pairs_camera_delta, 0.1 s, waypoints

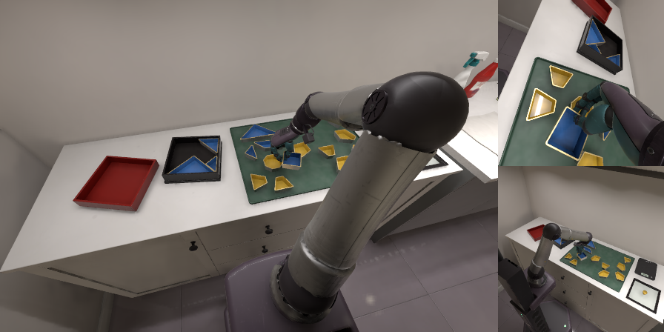R 128 -32 744, 19 65 74, -97 0 25, 0, tips 15 39 124, 24 52 125, 6 52 124, -10 41 58, -21 41 53. Base. Camera 652, 0 -63 -77

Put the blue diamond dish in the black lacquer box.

position x=-88 y=-20 z=+9 rotation rx=+0.2 ry=+5.4 rz=+6.6 thumb thumb_x=+2 thumb_y=+20 thumb_z=-8 index index_x=-2 index_y=-9 index_z=-4 middle middle_x=-1 middle_y=-9 middle_z=-5 ring ring_x=+0 ring_y=+1 ring_z=-1 little little_x=+0 little_y=+1 little_z=-2 | base forward=+0 left=+0 turn_left=+0.0
